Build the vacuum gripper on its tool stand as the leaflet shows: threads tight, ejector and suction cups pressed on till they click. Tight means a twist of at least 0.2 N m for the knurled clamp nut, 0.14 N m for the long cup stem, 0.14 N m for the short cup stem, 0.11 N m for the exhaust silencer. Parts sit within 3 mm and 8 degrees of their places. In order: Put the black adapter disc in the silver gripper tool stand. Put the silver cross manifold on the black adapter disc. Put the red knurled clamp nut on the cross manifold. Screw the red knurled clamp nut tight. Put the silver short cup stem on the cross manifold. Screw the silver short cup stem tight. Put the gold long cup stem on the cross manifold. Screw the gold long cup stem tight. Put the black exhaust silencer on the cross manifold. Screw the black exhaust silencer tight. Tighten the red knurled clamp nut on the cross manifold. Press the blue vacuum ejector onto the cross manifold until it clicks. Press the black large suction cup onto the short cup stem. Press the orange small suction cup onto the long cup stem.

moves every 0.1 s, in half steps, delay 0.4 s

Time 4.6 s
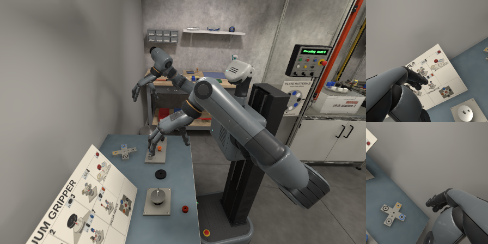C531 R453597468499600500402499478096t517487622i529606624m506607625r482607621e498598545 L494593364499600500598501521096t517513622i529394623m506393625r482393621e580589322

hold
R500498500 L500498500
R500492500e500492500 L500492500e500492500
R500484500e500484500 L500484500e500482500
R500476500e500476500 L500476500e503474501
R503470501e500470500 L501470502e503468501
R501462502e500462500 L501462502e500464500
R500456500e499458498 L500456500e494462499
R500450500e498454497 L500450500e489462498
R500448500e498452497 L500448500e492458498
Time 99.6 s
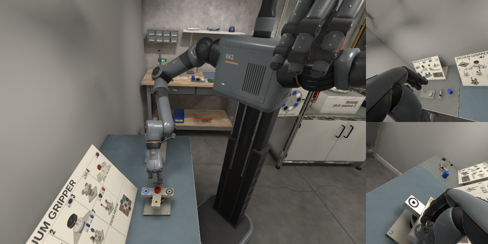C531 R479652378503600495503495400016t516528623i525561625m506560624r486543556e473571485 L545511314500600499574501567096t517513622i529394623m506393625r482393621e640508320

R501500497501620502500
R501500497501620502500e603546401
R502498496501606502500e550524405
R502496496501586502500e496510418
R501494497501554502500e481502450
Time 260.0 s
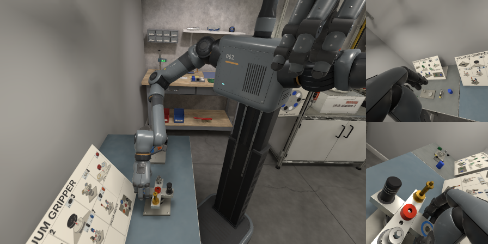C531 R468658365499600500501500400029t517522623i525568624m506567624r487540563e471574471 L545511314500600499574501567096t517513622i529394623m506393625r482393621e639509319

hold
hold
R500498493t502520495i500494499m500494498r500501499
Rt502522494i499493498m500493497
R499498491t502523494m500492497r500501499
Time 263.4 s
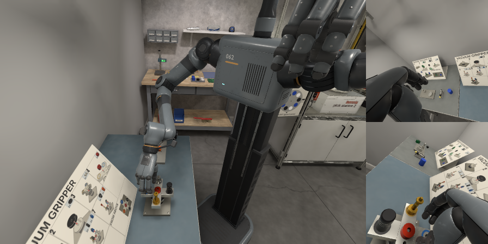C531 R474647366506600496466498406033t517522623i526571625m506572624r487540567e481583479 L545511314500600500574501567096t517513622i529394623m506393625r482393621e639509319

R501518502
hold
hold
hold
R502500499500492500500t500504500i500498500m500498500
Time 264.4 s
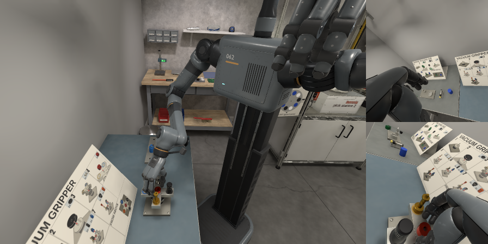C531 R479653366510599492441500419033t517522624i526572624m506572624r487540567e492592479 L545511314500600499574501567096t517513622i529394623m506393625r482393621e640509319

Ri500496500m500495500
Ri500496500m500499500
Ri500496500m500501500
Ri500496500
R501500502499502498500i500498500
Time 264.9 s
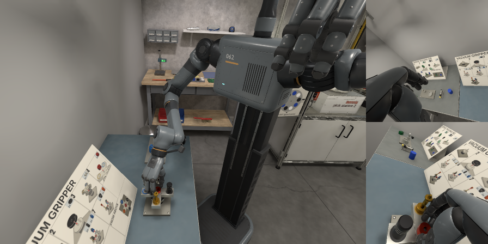C531 R479653366511599493451500413022t517526624i525565624m506564625r487540567e488589479 L545511314500600499574501567096t517513622i529394623m506393625r482393621e640509319

R501500502499514498500t500509498i500498499m500496498r500500499
R501500502500528500500t501514497i500495498m500493498r500500497
R501500502501534502500t501514497i500494498m500493498
R498500501501534502500t502515496i499492498m500492497r500500497
R498500501500534500500t503518495i499491497m500490496r500500497
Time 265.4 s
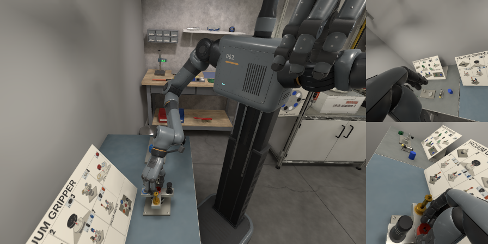C531 R479653366511599493450500413021t517525624i525561625m506564625r487540567e489589479 L545511313500600499574501567096t517513622i529394623m506393625r482393621e640509319

R498500501500534500500t503519494m500489495r500500497
R501500502500536500500m500490496r500500497e532520484
R501500502500536500500r500500497
R501500502500534500500t504521493i499490496m500488495
R501500502500532500500t505524492i499488496m500487495r500501498
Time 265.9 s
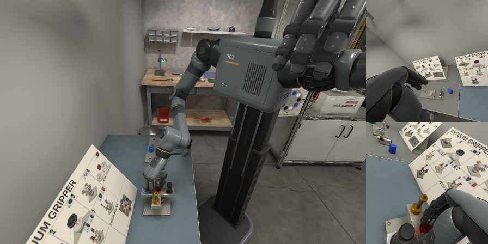C531 R479653366509599490427500431017t516528623i525561624m506563625r487540563e499596477 L545511313500600499574501567096t517513622i529394623m506393625r482393621e640509319

R500500500501520502500t505527490i499487495m500486493r500501498
hold
Rt506526490r500501499
R499500503
Rt505520494i499491497m500489496
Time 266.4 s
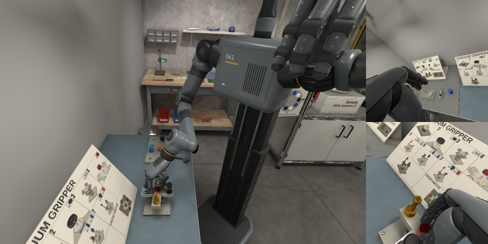C531 R480653366506599487410500457016t515529623i525560624m506563625r487541559e507601473 L545512313500600499574501567096t517513622i529394623m506393625r482393621e639509319

R498500501500496500500t501507499i500497499m500496499
R498500501500490500500t499500500i500501500m500501500r500499500
R498500501500484500500t500499500i500501500m500501500
R499500503500480500500t500499500i500502500m500502500
R498500501500474500500t500498500i500502500m500502500
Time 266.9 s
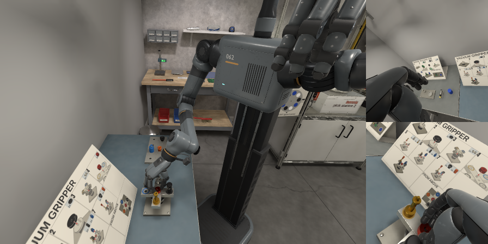C531 R480653366505599488408499460016t515529623i525560624m506563624r487542557e508601472 L545512313500600499574501567096t517513622i529394623m506393625r482393621e639509319

R500500500499468498500t500495500i501507500m500506500r500500502
R500500500499466498500t501494500i501509500m500506500r500499505
R500500500500466500500t501496500i501507500r500500506e459476515
R499500498500466500500t501500500i500503500r500499506
R499500498500466500500t501505500i500497500m500496500r500500505
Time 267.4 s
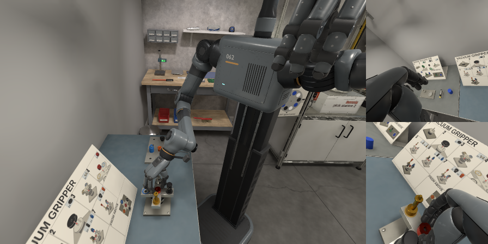C531 R479653366506599489416499446022t515526624i525563624m506565625r487541557e504599475 L545511313500600499574501567096t517513622i529394623m506393625r482393621e639509319

R500498500499466498500t501507500i500496500m500494500r500500504
R500498500499468498500i500496500
R498498501500480500500t500505500i500496500m500494500
R498500501500492500500t500499500i500496500m500494500
Ri500495500m500494500
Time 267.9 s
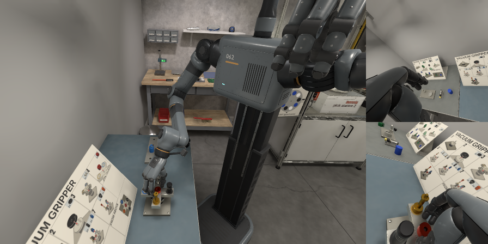C531 R479653366510599492437499422032t516522624i526571625m506570625r487540565e494593478 L545511314500600499574501567096t517513622i529394623m506393625r482393621e640509319

Ri500495500m500499499
Ri500495500m500500499
Rt501505499i500499499m500496498
R501500502t501511498i500497499m500493498r500500497
Rt501513497i500496498m500493498
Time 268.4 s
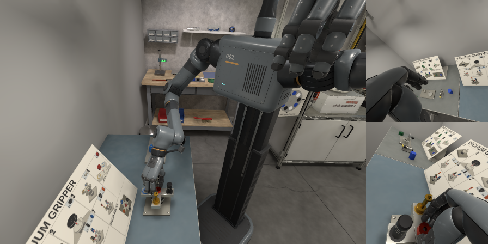C531 R479653366511599493451499413021t517525624i525564625m506562625r487540567e489589479 L545511314500600499574501567096t517513622i529394623m506393625r482393621e640509319

Ri500495498r500500497
Ri500494498r500500497
R500500500500508500500t502516496i499492498m500490497r500500497
R500500500500522500500t502520494i499490497m500489495r500500497
R501500502500534500500t502521494m500488495r500500497
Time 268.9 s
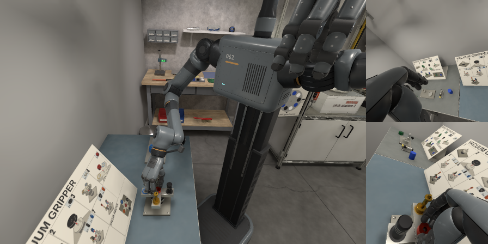C531 R479653366511599493451499413018t517527623i525563624m506561625r487541564e489589479 L545511314500600499574501567096t517513622i529394623m506393625r482393621e640509319

R501500502500538500500t504524492i499489496m500487494
R501500502500536500500t505527491i499488496m500485493r500501497
R501500502500536500500t507529489i499487495m500484492e533522485
R501500502500536500500r500501498
R500500500500538500500r500501499
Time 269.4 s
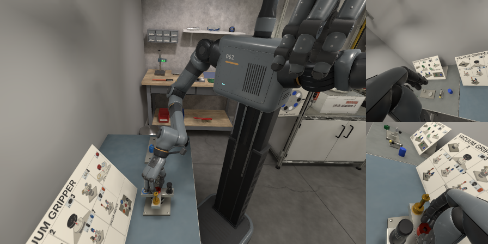C531 R479653366510599491436499423017t514528623i525561624m506561625r487541560e494593479 L545512313500600499574501567096t517513622i529394623m506393625r482393621e640509319

R500500500500530500500r500501499
hold
Rt509529490m500483492
hold
hold
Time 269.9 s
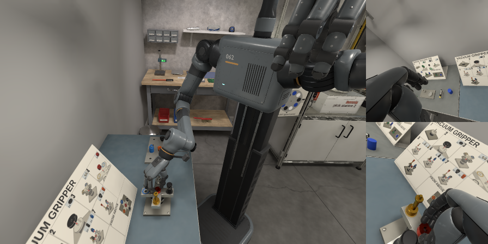C531 R479653366507599488415499448016t513528623i525561624m506561625r487542557e504599475 L545511314500600499574501567096t517513622i529394623m506393625r482393621e639509319

R500500500502516499500t510529489
R500500500502526499500
R502500499500520500500
hold
Rt511529489
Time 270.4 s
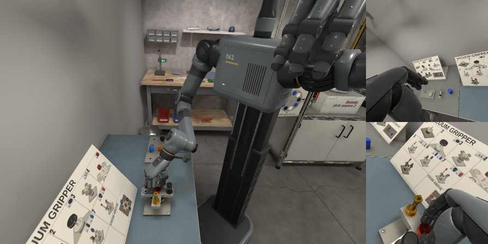C531 R479653366506599488413499451016t513528623i525561624m506561625r486543557e506600474 L545511314500600499574501567096t517513622i529394623m506393625r482393621e639509319

R500500500500502500500
R500500500500500500500
R500500500500486500500
R502500499500472500500t508523493i499491497m500487494
R502500499500470500500t502508498i500497499m500496498
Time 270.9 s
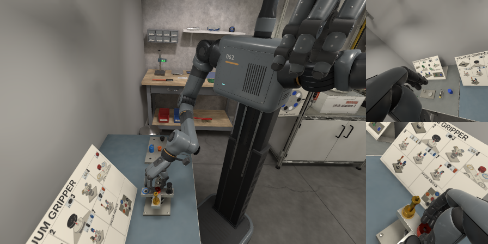C531 R479653366505599487408500461016t514528623i525561624m506561625r486543557e509602472 L545511314500600499574501567096t517513622i529394623m506393625r482393621e639509319

R502498499499472498500t499499500i500499500m500501500e468484514
R502498499499476498500t498498500i500501500m500502500
R502498499500482500500t498498500m500502500
R502496499500488500500t499498500i500501500m500503500
R500492500500492500500t500495500i500505500m500507500r500499502
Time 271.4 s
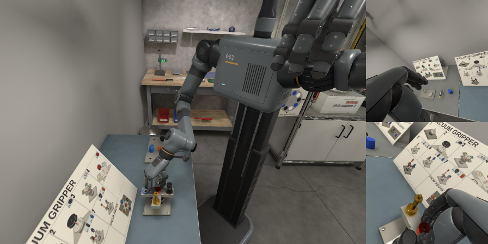C531 R479653367507599489417499444018t516527623i525563624m506561625r486543557e505600475 L545511314500600499574501567096t517513622i529394623m506393625r482393621e639509319

R497470507t501494500i501510500m500512499r500499505
R495448518501496502500t502496500i501508500r500499505
R486448555502488503500m500505500r500499506
R475464596503480505500i500502500r500499505e471442598
R471488622503474505500t501496500i500504500m500502500r500499504e474420620
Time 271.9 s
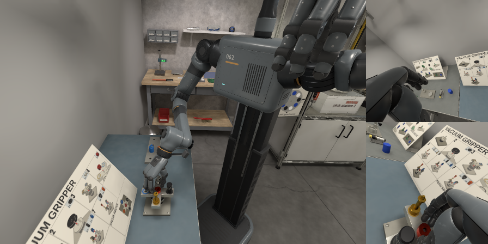C531 R480652366508599490425499433027t514523623i525566625m506567625r487542558e500597477 L545512313500600499574501567096t517513622i529394623m506393625r482393621e639509319

R471508630502470506500e483408616
R469520631503470505500r500500501e488398606
R468522629503472505500m500501500r500500501e491390588
R468522626503472505500
R470524625503470505500
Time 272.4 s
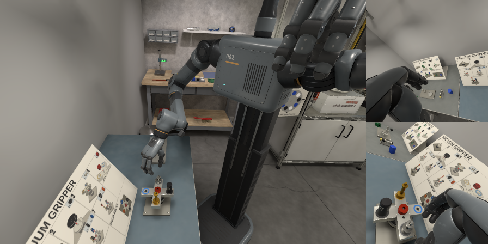C531 R474642388506600493437498422040t516519623i526575625m506575625r487540566e494585496 L545512313500600500574501567096t517513622i529394623m506393625r482393621e640509319

R469524628506470506500
R471524622505474504500
R476522605504478502500
R480520583504482502500
R488522551504488502500
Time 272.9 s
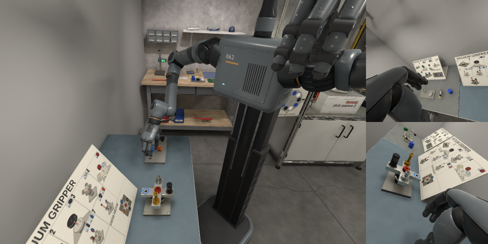C531 R466648422502600497462498408044t517516623i526577625m506577625r487540567e492556519 L545512313500600500574501567096t517513622i529394623m506393625r482393621e640509319

R495522525501494502500
R498514508500498500500
hold
hold
hold
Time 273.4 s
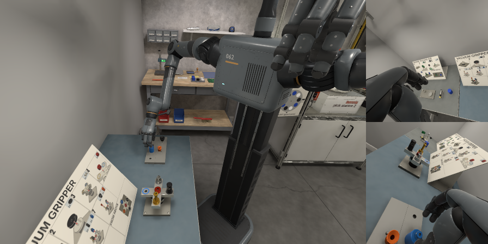C531 R460654444499600500478500402044t517516623i526577625m506577625r487540567e492542522 L545511314500600499574501567096t517513622i529394623m506393625r482393621e640509319

R499510498t500502500m500499500
R499522498t500508499i500497499m500496499r500500499
R499530498t500502500i500499500m500499500r500501500
R499532498t500507499i500496500m500497499r500500498
R500528500t500500501i500500501m500499501r500500501
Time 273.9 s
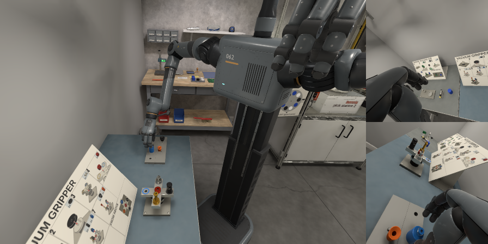C531 R460655445499600500479500402044t517516623i526577625m506577625r487540567e492543522 L545511314500600499574501567096t517513622i529394623m506393625r482393621e640509319

R501520502t500503500i500496500m500496500
Rt500502501i500496500m500496501r500500501
R502502499t500504500i500495500m500495500
Ri500495500m500495500
Rt500504500i500495500m500495500
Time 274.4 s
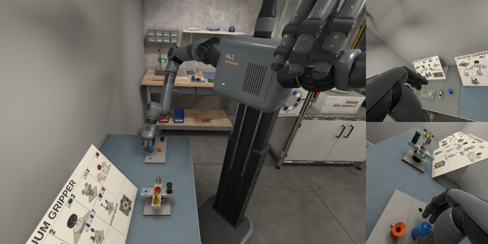C531 R460663445499600500478500402035t517522623i526574625m506573624r487540566e492550521 L545511314500600499574501567096t517513622i529394623m506393625r482393621e640509319

Rt500499500i500495500m500495500
Ri500495500m500495500
Ri500495500m500497500
Ri500495500m500501500
Rt500505499i500499499m500498499
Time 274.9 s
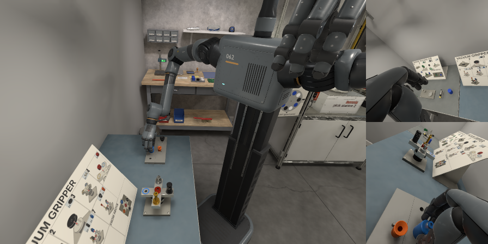C531 R460664445499600500478500402024t517526624i525566625m506566625r487540567e492551521 L545511314500600499574501567096t517513622i529394623m506393625r482393621e640509319

Rt501513498i500497499m500495498r500500498
R500498500t501513497i500497498r500500497
R500478493t501510498i500496499
R501460476t501511498i500494498m500494498r500500497
R506456436t501512497i499493498r500500497
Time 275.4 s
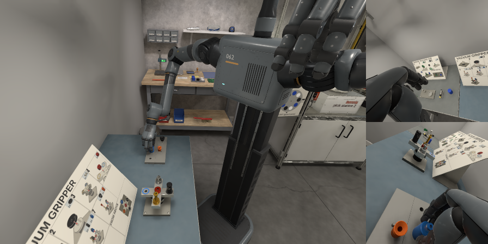C531 R460664445499600500478500402023t516524624i525563625m506563624r487540567e492551521 L545511313500600499574501567096t517513622i529394623m506393625r482393621e640509319

R509462398m500493497
R511466378t501514496r500500497
R511468371t501515496i499492498m500492497
R512468372t502517496r500500497
R512468372t502517495i499491497m500491496r500501497
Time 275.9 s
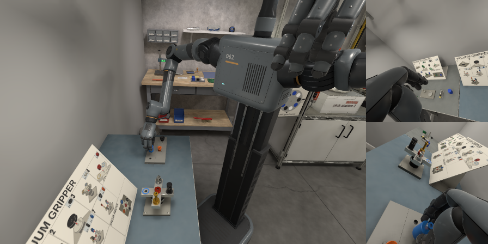C531 R461656435499600500478499402021t517526623i525563624m506563625r487540562e489547520 L545511314500600499574501567096t517513622i529394623m506393625r482393621e640509319

R512468372
R512470372
R513472374r500501499e472548413
R512476380e475540411
R510484395498500501500
